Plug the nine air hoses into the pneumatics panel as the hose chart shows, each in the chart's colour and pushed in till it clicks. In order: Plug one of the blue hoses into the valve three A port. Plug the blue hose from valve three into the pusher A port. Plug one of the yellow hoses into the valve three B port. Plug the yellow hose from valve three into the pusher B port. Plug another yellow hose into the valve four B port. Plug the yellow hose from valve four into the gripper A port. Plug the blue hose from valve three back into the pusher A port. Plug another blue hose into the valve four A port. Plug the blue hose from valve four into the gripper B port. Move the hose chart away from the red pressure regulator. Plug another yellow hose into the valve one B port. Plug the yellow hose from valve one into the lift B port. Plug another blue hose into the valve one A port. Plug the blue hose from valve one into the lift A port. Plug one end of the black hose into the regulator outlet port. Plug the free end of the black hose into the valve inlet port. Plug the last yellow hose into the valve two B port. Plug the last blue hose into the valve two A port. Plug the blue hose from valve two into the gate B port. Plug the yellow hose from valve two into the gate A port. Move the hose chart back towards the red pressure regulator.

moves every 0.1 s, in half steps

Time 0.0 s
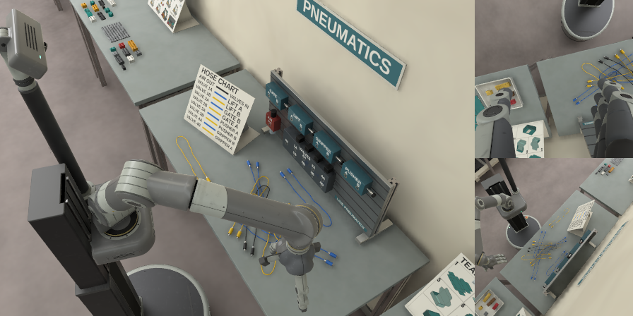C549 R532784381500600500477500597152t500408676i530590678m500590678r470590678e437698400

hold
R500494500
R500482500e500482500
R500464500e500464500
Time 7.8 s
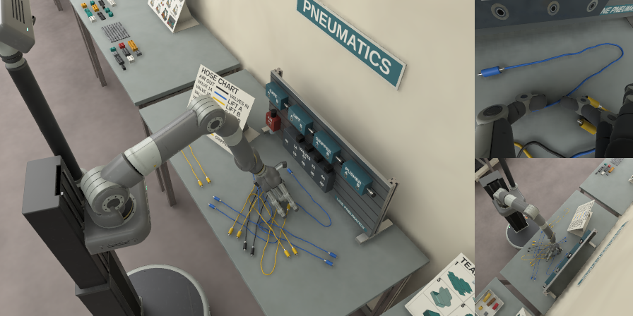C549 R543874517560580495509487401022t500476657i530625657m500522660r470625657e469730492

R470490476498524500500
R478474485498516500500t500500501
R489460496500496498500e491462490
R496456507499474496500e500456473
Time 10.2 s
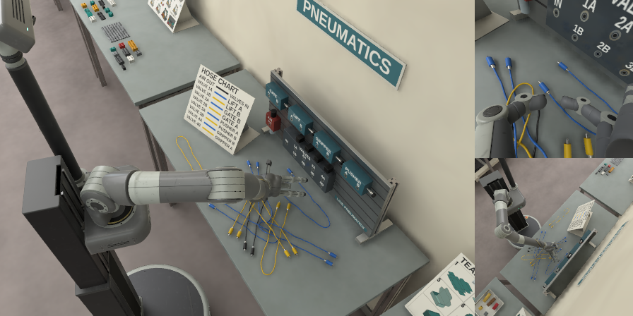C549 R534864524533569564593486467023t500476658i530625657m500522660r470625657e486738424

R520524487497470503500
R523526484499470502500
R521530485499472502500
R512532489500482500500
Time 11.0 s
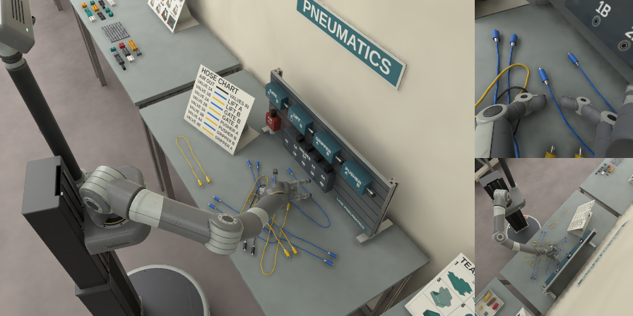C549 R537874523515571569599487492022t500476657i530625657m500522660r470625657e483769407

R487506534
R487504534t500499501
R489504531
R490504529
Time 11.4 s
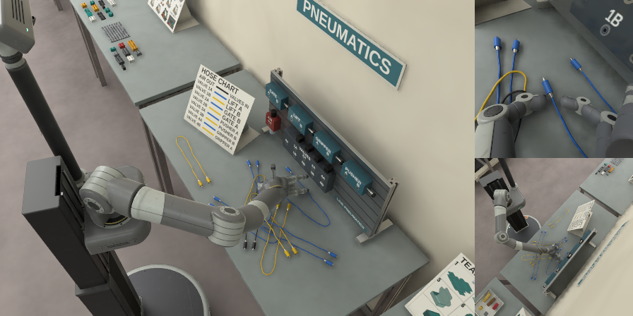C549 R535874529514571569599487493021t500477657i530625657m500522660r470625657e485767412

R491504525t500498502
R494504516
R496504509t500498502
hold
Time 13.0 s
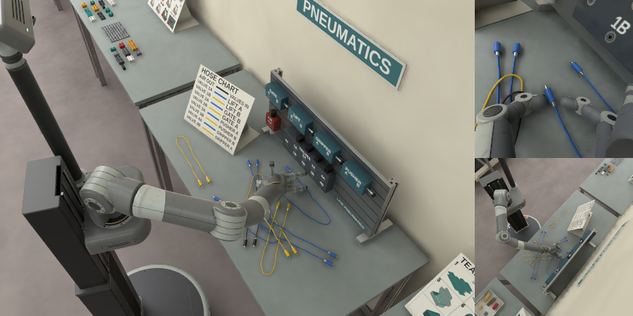C549 R534874532514571569599487492023t500476658i530625657m500522660r470625657e486766415

hold
hold
R497508505
R495510505500502498500t500503501m500496500
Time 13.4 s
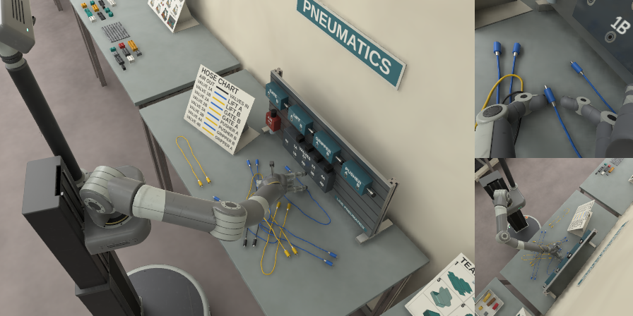C549 R534874532514571569599487492023t500476658i530625657m500522660r470625657e486766415

Rt500505501m500495500
R497510505t500505501m500495500
R501510504500502498500m500495500
Rt500503500m500495500
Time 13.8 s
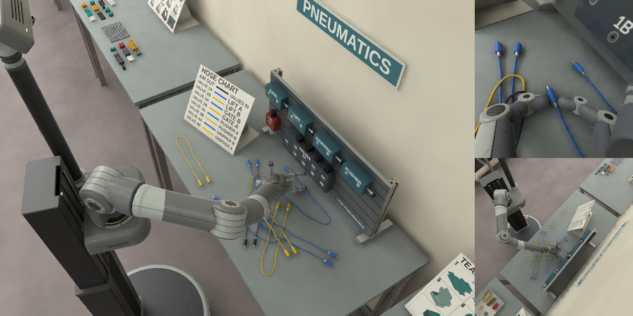C549 R533874533514571569599488492013t500480657i530625657m500517660r470625657e486765416

Rt500503500m500495500
Rt500499500m500500499
Rt500502499i500497502m500495497r500497502
R500508502t500503499i500496504m500495497r500495504
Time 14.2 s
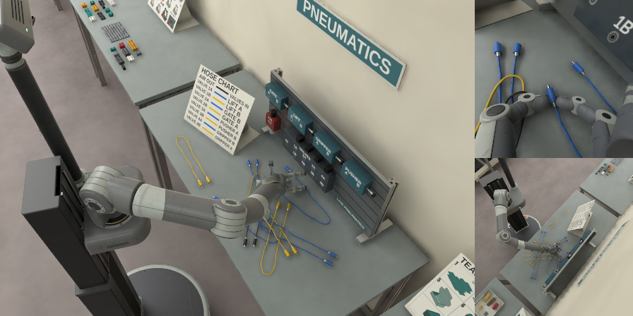C549 R534874533515571568599487492010t500480657i530624657m500514659r470625657e486764417

R496500499i500495504r500495505
R488490495
R474476486t500503499i500498501m500495498r500496503
R464460480t500504499i500502498m500494498
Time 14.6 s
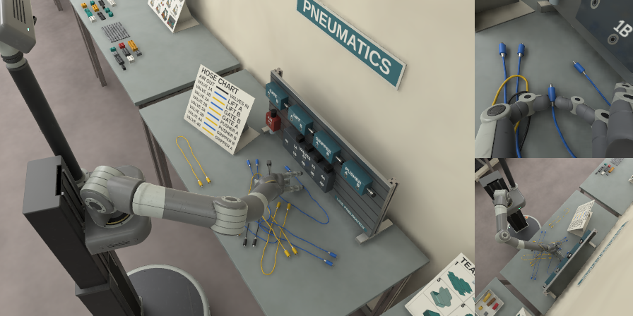C549 R531872531516571568599487491007t500481657i530615665m500512659r470620661e487759416

R466462479t500504498i500504497r500497502
R474472486t500505498i500503497m500493497r500496503
R486486493t500506497i500503498m500491496r500495504
hold
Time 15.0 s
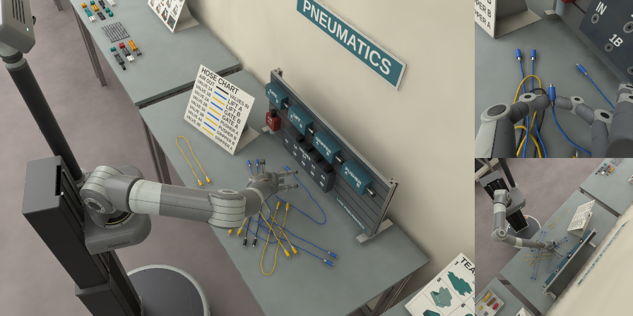C549 R525865528516571568599486491007t500482658i530617663m500512660r470615665e486748414

Rt500507497i500495503m500490495r500495504
Rt500508496i500495504m500489494r500494504
R500498500i500494504m500488493
R502488491t500509496i500493505m500487493r500496502
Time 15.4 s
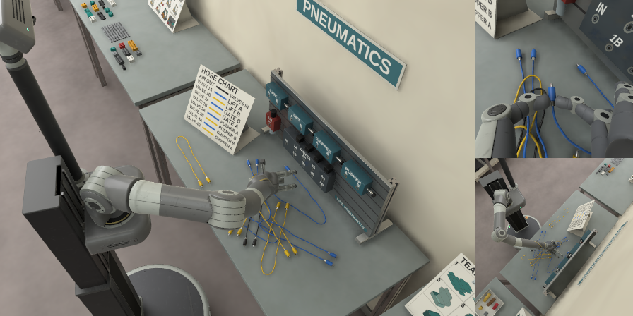C549 R525865528516571568599486491006t500482658i530614666m500512660r470609669e486749414

R507474478502502501500t500509495i500495503m500486492r500495503
R515452457506504501500t500510495i500494504r500494503
R520430438508504498500t500510494i500495503m500485491r500494503
R526416426508504498500t500511494i500495503m500484491r500495503
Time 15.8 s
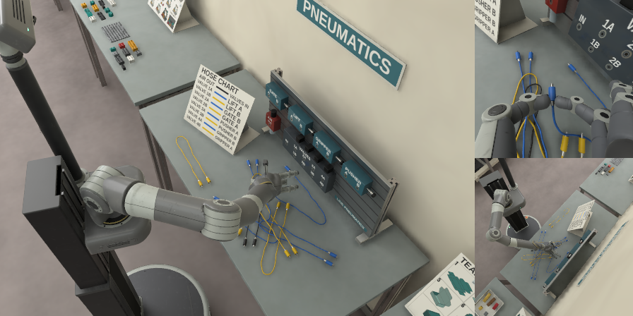C549 R528855519518569570598486488006t500482659i530606671m500511660r470602672e481746401

R527410424508506500500t500511493
R527408422508506500500t500512493m500483490r500499500
R527406422510504500500m500482489r500501499
R527404424510504500500t500513492i500501499r500503498
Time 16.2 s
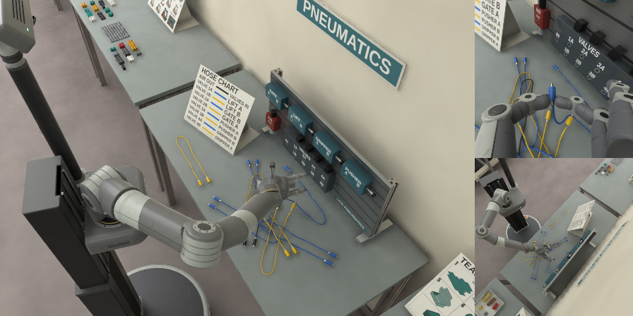C549 R534834502522564573598486483006t500482659i530603673m500511660r470600674e468742381

R526402428510506500500m500481488r500505498e437502427
R524396435510506498500m500480488r500504498
R521394440512506497500t500514491i500502499m500480487
R518390446512506499500i500501499m500479487
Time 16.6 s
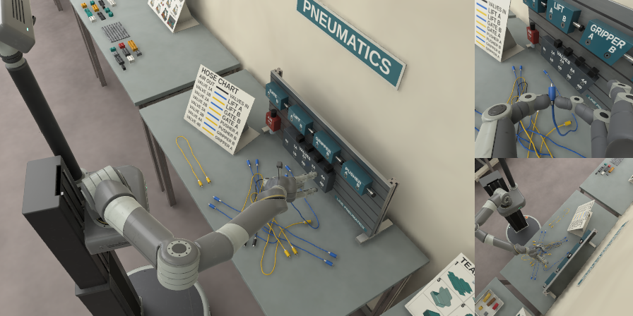C549 R539811487527559577596486477006t500482659i530604672m500511660r470604671e455739367

R518386453512506499500
R514382464512506497500t500516490i500499500m500478486
R510378473512508497500e460476479
R506378480512508497500t500516489i500499501m500477484r500499501
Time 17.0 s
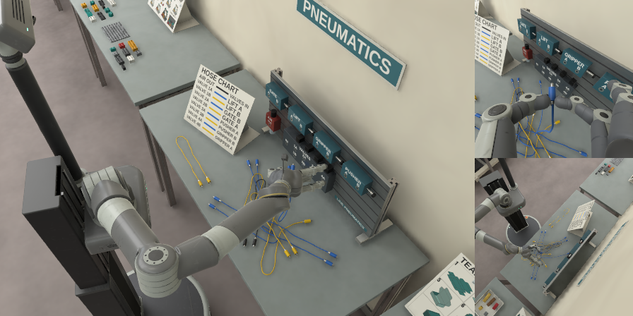C549 R542785478532552579595487470006t500482659i530604671m500511660r470605671e445733361

R506378484511508495500
R505376488513506495500t500517488i500498501m500476483r500498501
R505376488513506495500
R505376486511508495500t500518487i500498501m500474482r500498501e474472496
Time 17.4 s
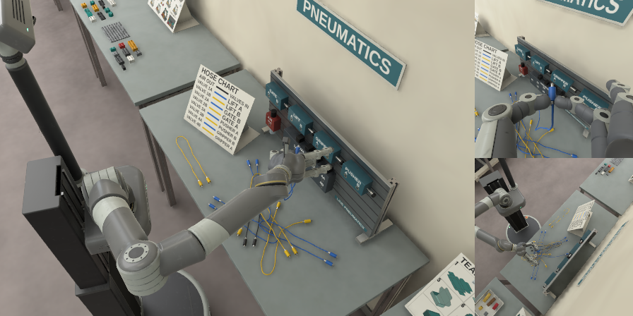C549 R543757475539544581592486464006t500482659i530602672m500511660r470603672e438725359

R503376487511508495500
R503378487511508495500t500519487i500498501m500473481r500497501
R505378488511506495500i500497502r500496502
R505378486511506495500t500520486i500495502m500472480r500495502
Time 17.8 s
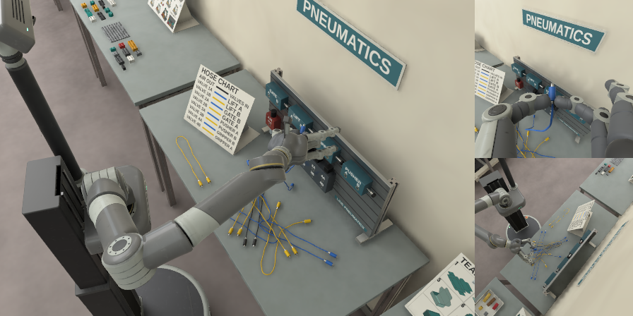C549 R544729472545536582589486457006t500482659i530601673m500511660r470600674e432716360

R506380484511508495500t500518488i500495503m500475483r500495502e482476504
R507390476511508493500t500516489i500495502m500478486r500495502e484480504
R510404463507508494500t500513491i500495502m500483489r500495502e482480504
R516432445503510495500t500512492m500484491r500497502
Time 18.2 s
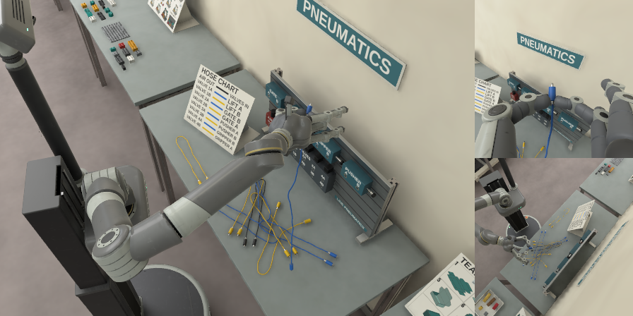C549 R546705466551529581586486451006t500482659i530595676m500511660r470595676e428710362

R519460434499508496500i500499500r500499501
R520482427497508497500
R522498427496508499500i500501500r500501500
R522504429494506499500
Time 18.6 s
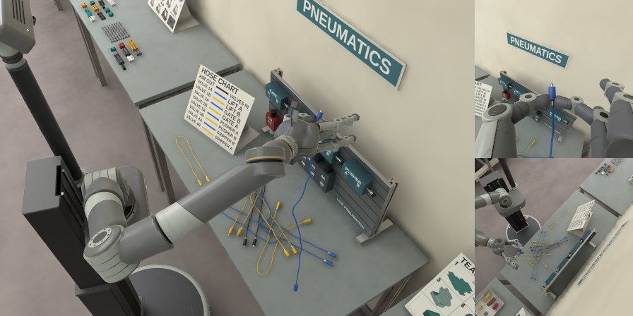C549 R551700450557530577582483446006t500482659i530594676m500511660r470594677e425710361

R520504429494506499500
R520504427494508499500
R520502427494508499500e495504495
R520502429492508500500e499504496
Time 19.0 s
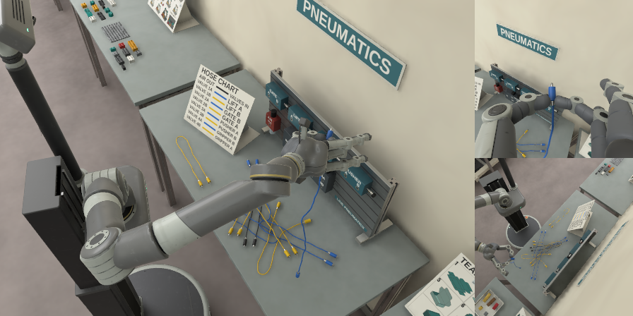C549 R555700434561533572579480442006t500482659i530594677m500511660r470595677e423710359

R521504431492506502500t500513491m500483489
R516504445496506501500
R510502463498504499500t500512492m500484490
R504500483m500484491
